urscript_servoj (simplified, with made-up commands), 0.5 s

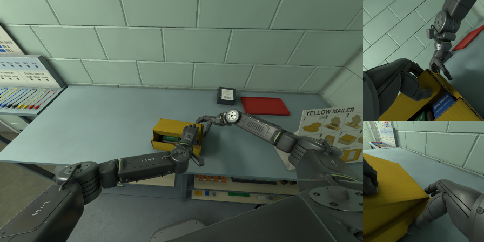R joints 35 53 -53 78 102 -34 -4, 547 -248 865, -10 58 -81, 99 17 0, 81, tips 12 -10 103, 18 79 107, 3 89 105, -11 90 102, -23 88 85. L joints 53 7 -97 93 -22 -57 88, 476 -183 924, 49 -32 -81, -67 45 -58, 32, tips 13 -19 104, 18 -64 105, 3 -65 105, -10 -61 102, -23 -62 92. Torso joints 797. Base. Head -15 49. Camera 128 -23 1464, 63 -17 -76, -27 -96 0
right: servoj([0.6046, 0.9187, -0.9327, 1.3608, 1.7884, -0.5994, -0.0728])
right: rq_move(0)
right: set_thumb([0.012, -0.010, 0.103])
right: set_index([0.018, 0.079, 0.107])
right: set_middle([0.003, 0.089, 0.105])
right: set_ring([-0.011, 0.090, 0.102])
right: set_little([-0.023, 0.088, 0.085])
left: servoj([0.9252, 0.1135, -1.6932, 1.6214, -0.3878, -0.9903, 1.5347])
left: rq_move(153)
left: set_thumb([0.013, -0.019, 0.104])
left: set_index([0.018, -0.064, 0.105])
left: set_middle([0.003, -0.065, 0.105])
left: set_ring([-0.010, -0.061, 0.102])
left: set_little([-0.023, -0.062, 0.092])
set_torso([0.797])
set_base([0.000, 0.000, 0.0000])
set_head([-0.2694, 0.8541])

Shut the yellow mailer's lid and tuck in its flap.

right: set_thumb([0.013, -0.011, 0.103])
right: set_index([0.018, 0.088, 0.104])
right: set_middle([0.003, 0.090, 0.105])
right: set_little([-0.024, 0.089, 0.086])
left: servoj([0.9108, 0.1140, -1.6984, 1.6126, -0.4071, -0.9867, 1.5442])
left: rq_move(196)
left: set_thumb([0.013, -0.020, 0.104])
left: set_index([0.018, -0.060, 0.105])
left: set_middle([0.003, -0.062, 0.105])
left: set_little([-0.023, -0.059, 0.092])
set_base([0.000, 0.000, 0.0002])
set_head([-0.2676, 0.8543])
